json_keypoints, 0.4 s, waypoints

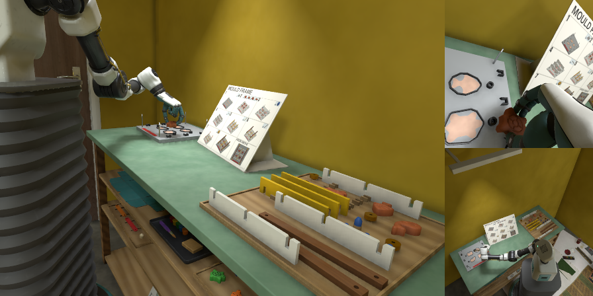R 562 -338 868, 0 0 -100, -1 -100 0, 31, tips 15 23 124, 23 68 125, 6 69 126, -10 43 56, -22 42 51. Base. Camera -766 -582 1126, 96 1 -27, 2 -100 5
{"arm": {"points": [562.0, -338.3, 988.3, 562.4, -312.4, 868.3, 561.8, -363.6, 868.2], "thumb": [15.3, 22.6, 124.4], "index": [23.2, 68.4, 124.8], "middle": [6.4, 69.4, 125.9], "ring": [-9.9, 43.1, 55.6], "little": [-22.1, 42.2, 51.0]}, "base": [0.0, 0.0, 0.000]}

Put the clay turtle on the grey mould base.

{"arm": {"points": [609.6, -318.3, 985.7, 602.3, -301.6, 865.7, 618.3, -334.5, 865.7], "thumb": [16.4, 39.3, 120.5], "index": [23.0, 61.9, 123.2], "middle": [5.7, 59.6, 122.7], "ring": [-10.0, 43.2, 55.5], "little": [-21.7, 42.2, 51.1]}, "base": [0.0, 0.1, 0.001]}
